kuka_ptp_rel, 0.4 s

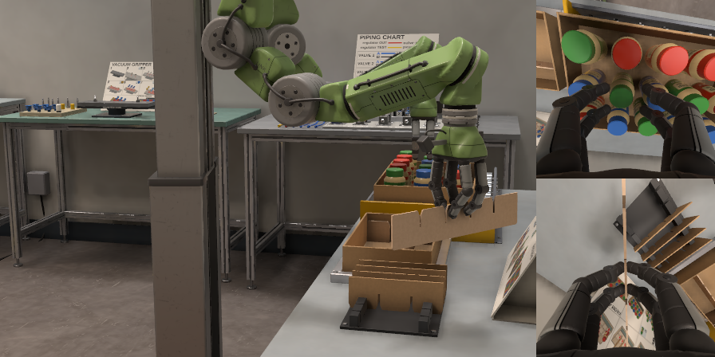R joints 23 -26 66 69 126 140 -23, 417 -339 146, 1 -1 -100, -59 81 -1, 0, tips 18 -6 146, 18 6 146, -18 6 146, -18 -6 146. L joints 24 0 27 90 111 158 -9, 441 360 136, 0 0 -100, 10 99 0, 44, tips 18 30 147, 18 -30 147, -18 -30 147, -18 30 147. Torso joints 843. Base. Camera 174 -1771 474, -6 98 -19, 100 6 -1

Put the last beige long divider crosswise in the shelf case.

R: PTP_REL {A1 -13.63, A2 -2.00, A3 -4.56, A4 3.52, A5 3.55, A6 -5.16, A7 1.20}
L: PTP_REL {A1 0.06, A2 -0.09, A3 0.05, A4 0.07, A5 0.01, A6 0.02, A7 -0.07}
L: GRIP(43.7)
